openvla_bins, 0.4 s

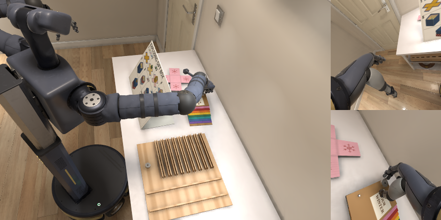R 220 -100 1312, -6 63 78, 68 -54 49, 40, tips 15 19 124, 23 74 125, 6 74 125, -10 40 66, -22 39 59. L -545 -423 1222, -6 63 78, -66 56 -50, 96, tips 15 12 123, 21 -106 124, 4 -106 125, -13 -107 122, -28 -104 102. Base. Camera 1002, 6 -63 -78

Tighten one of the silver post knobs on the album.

128 128 128 131 91 82 105 128 128 128 128 128 128 128 128 128 128 128 128 128 128 128 128 128 128 128 128 128 255 128 128 128 128 128 128 128 128 128 128 128 128 128 128 128 128 128 128
